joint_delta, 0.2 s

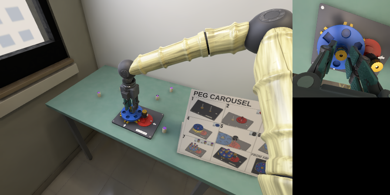R joints 115 20 60 105 109 66 -76, 682 46 80, 0 -1 -100, -50 -87 1, 31. Torso joints 574. Base. Head -3 41. Camera 135 -4 612, 76 -4 -65, -5 -100 0

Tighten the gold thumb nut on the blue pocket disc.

R479511527501478523255500 B500500500
